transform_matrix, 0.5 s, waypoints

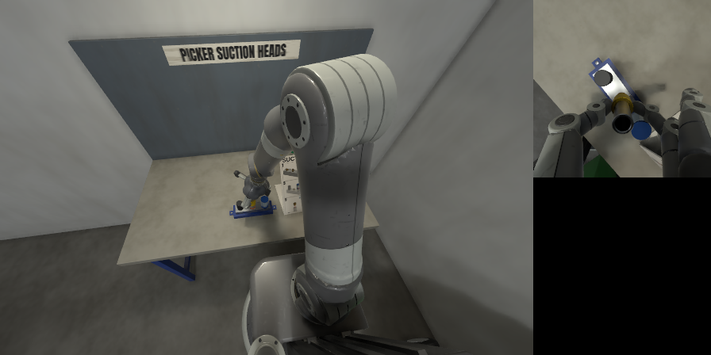R 453 162 112, 13 17 -98, 78 -62 0, 30, tips 0 -27 176, 30 106 172, 0 26 178, -30 95 177. Base. Head -7 52. Camera 15 148 819, 62 -8 -78, -12 -99 0
matrix: 0.606 0.784 0.132 0.453 0.766 -0.621 0.169 0.162 0.214 -0.001 -0.977 0.112; gripper: 0.030; thumb: 0.000 -0.027 0.176; index: 0.030 0.106 0.172; middle: 0.000 0.026 0.178; ring: -0.030 0.095 0.177
base: 0.000 0.000 0.000
head: -0.121 0.899

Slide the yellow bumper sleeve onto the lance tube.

matrix: 0.607 0.784 0.133 0.453 0.765 -0.621 0.169 0.162 0.215 -0.001 -0.977 0.110; gripper: 0.124; thumb: 0.000 -0.084 0.179; index: 0.030 0.123 0.159; middle: 0.000 0.076 0.182; ring: -0.030 0.117 0.163
